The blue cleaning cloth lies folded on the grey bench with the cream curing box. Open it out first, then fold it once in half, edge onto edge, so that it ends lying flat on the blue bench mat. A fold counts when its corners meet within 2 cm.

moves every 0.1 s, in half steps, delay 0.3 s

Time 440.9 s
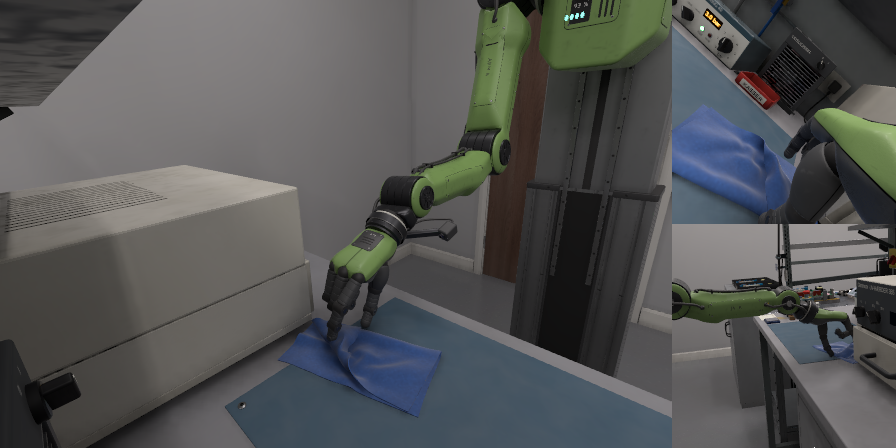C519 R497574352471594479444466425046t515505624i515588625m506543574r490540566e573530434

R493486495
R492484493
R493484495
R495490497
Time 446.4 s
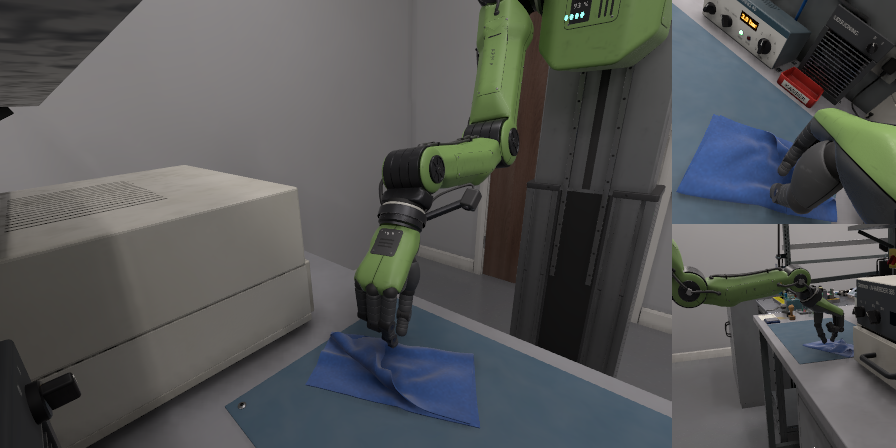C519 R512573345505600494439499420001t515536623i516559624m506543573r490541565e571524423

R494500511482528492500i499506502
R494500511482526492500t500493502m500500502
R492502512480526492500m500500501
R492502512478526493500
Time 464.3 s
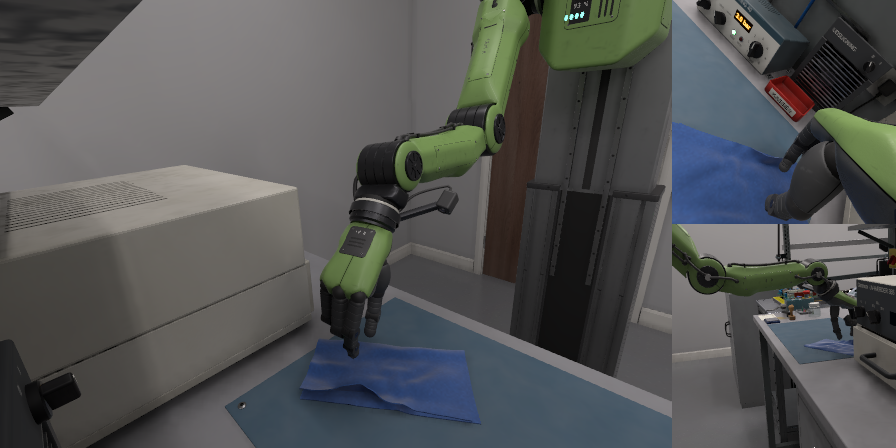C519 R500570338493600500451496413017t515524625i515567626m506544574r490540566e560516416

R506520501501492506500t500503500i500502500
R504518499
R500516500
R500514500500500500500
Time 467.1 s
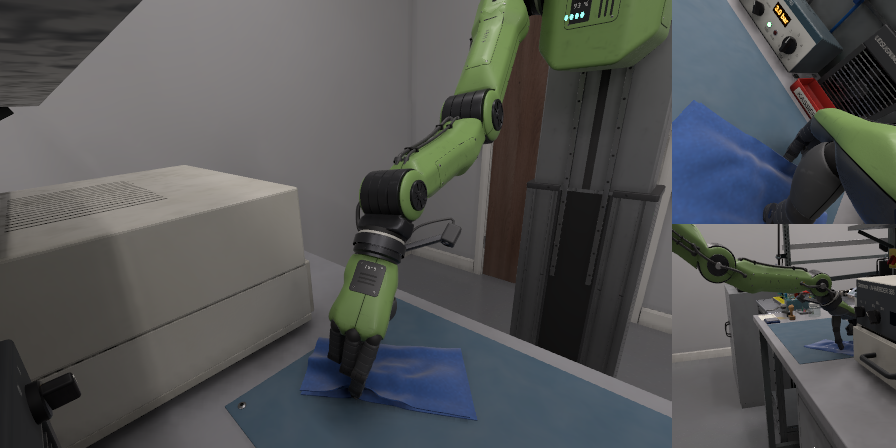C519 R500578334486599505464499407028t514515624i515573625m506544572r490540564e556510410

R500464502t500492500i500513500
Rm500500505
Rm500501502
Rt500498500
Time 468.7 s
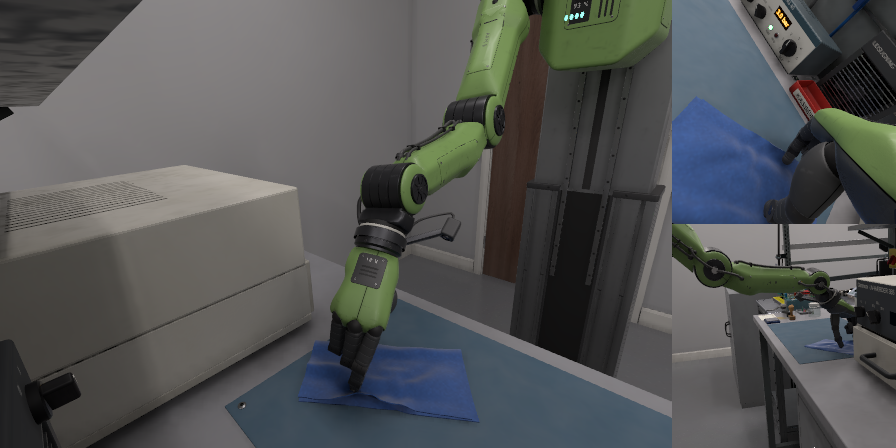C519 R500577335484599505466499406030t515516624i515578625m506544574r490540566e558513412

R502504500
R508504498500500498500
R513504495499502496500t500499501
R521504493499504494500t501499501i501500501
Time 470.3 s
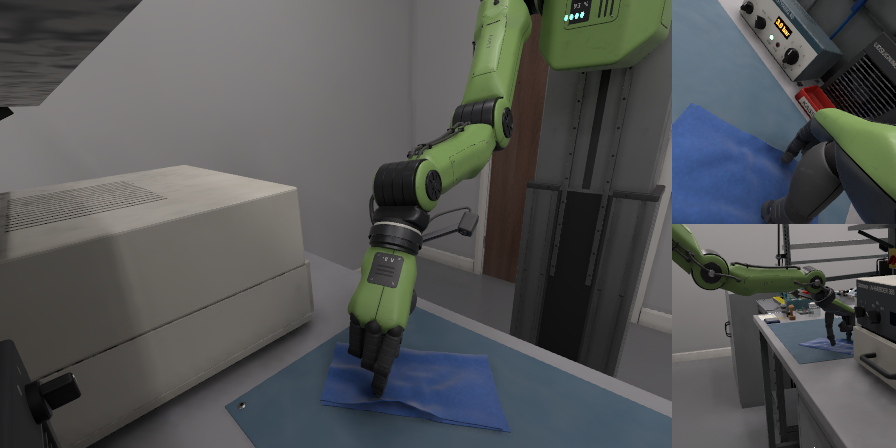C519 R507574333491600503463499407031t517515625i515579626m506544574r490540566e562514412

hold
R500462510497506497500t499496500i499504500
R502424526494514491500t499488500i499512500
R501406541492518492500t500480500i500520500
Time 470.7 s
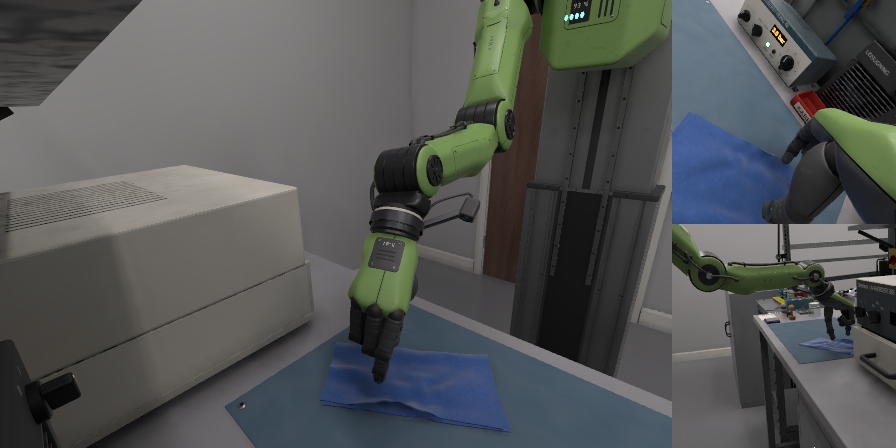C519 R507571333491600502463499407031t516515625i515579626m506544574r490540566e563515412

R502414553492520493500t500477498i500522498
R501422567495518495500i501514497
R500432582498516498500
R500438590500514502500
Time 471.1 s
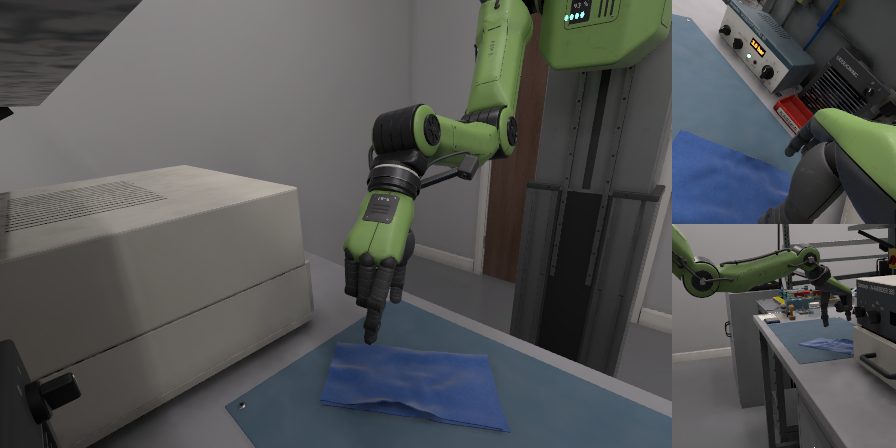C519 R507557339495600498454496411056t515499625i515596626m506544574r490540566e566518415

R500440594501514504500
R500440594501516504500
R501444588501516504500
R500464557
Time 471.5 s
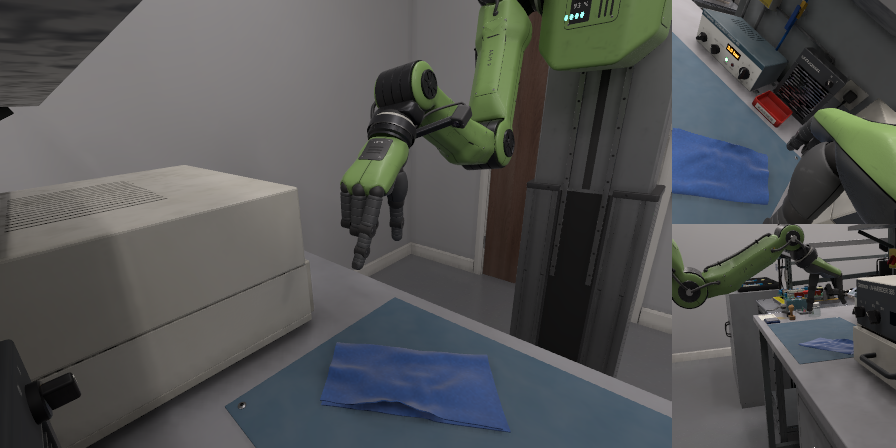C519 R508543355495600496445494417070t515488623i515601625m506544574r490540566e569524424

R499486525
hold
hold
R500500500500500500500
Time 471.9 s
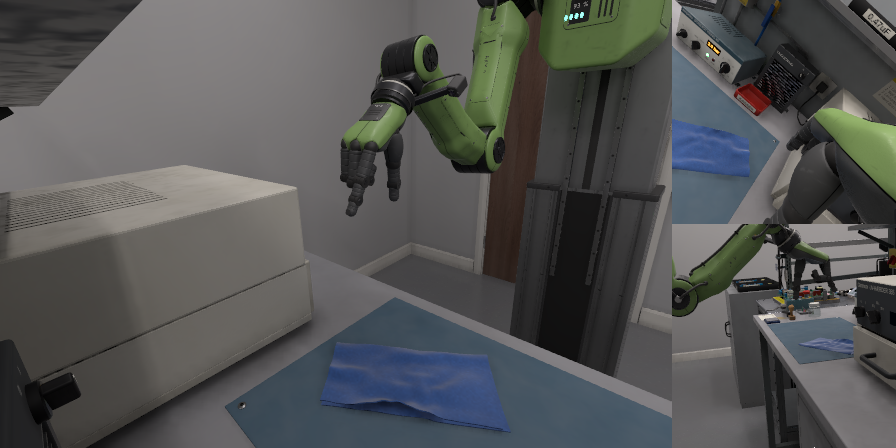C519 R508534369492600497438492422070t515488623i515601625m506544574r490540566e569528432

hold
hold
hold
hold
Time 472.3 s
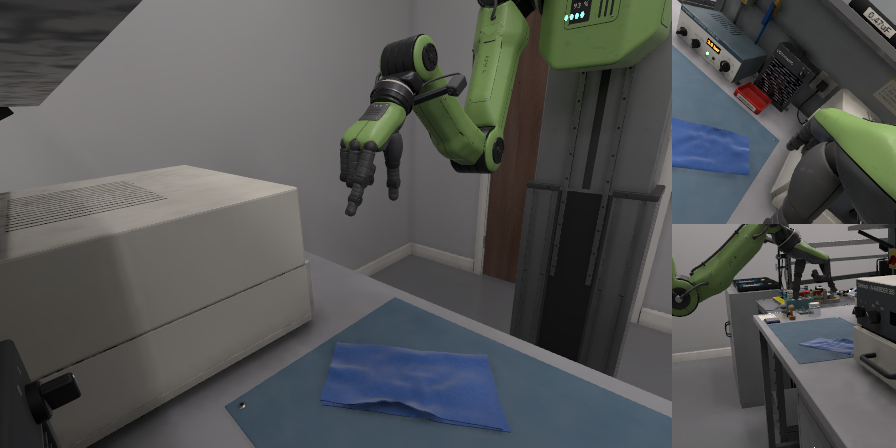C519 R508534369492600497438493422070t515488623i515601625m506544574r490540566e568528432

hold
hold
hold
hold
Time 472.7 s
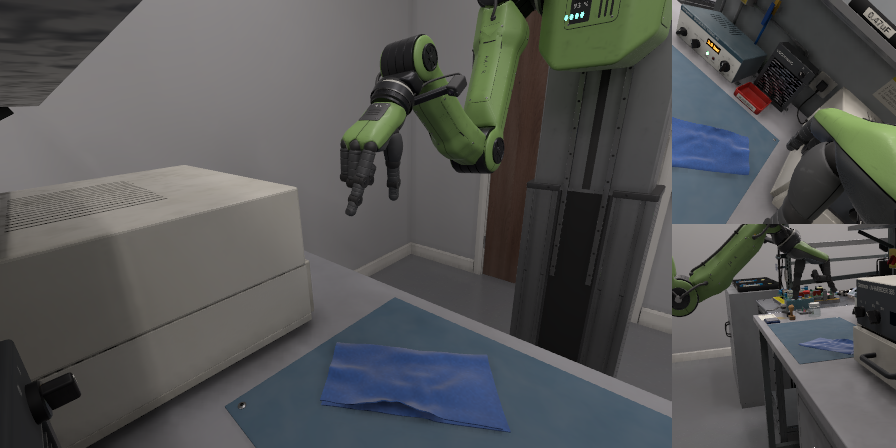C519 R508534369492600497438493422070t515488623i515601625m506544574r490540566e568528432

hold
hold
hold
hold
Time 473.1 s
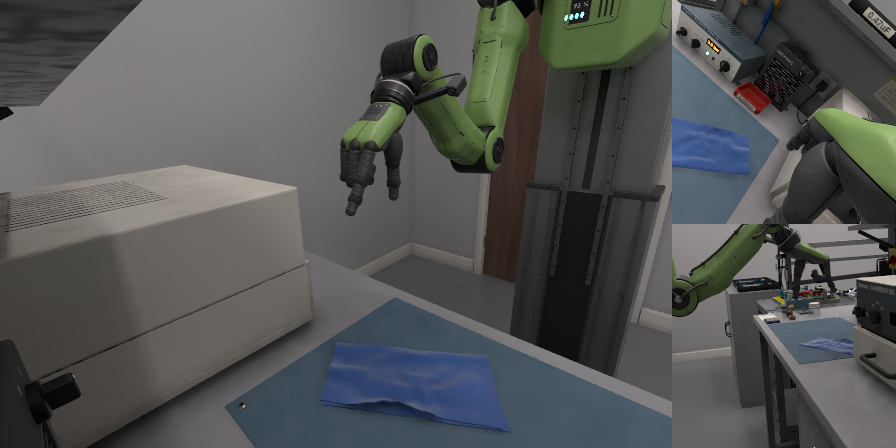C519 R508534369492600497438493422070t515488623i515601625m506544574r490540566e568528432

done
